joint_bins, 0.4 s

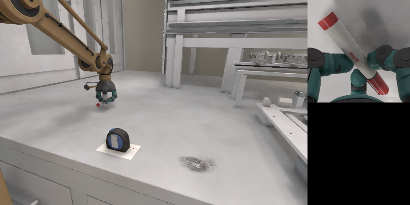R joints -52 67 118 0 90 -23, 484 576 38, 0 0 -100, 26 96 0, 19, tips 0 -19 108, 20 12 110, -15 9 108. Torso joints 105. Camera 368 -263 307, 41 85 -32, 90 -43 3

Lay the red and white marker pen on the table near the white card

131 86 177 128 128 125 7 128 128 128 128 128 128 128 128 128 128
